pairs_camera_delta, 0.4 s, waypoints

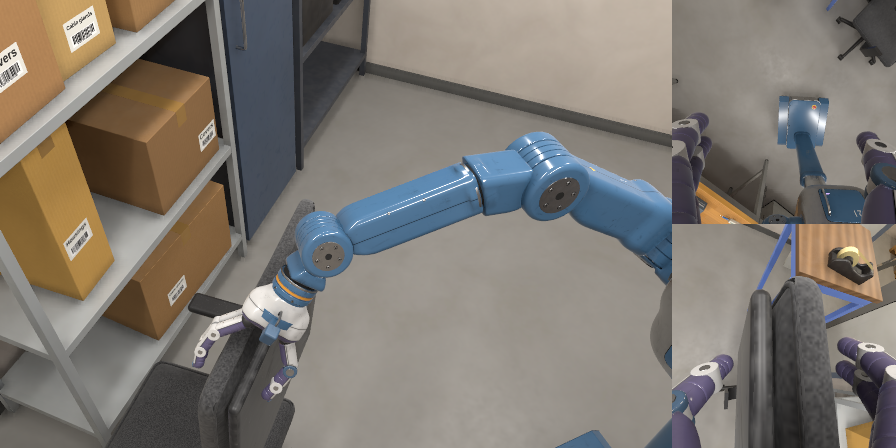R -142 214 885, -54 80 27, -84 -51 -16, 93, tips 0 -55 146, 12 55 147, -12 55 147. L 315 323 485, -3 68 73, -40 -68 62, 126, tips 0 75 145, 12 -74 147, -12 -74 147. Camera 1188, 3 -68 -73

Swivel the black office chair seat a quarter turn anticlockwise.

R: position x=+0 y=+0 z=+0 rotation rx=+0.0 ry=+0.0 rz=+0.0 grip=+3 thumb thumb_x=+0 thumb_y=-2 thumb_z=+0 index index_x=+0 index_y=+1 index_z=-1 middle middle_x=+0 middle_y=+1 middle_z=-1 | L: position x=+0 y=+0 z=+0
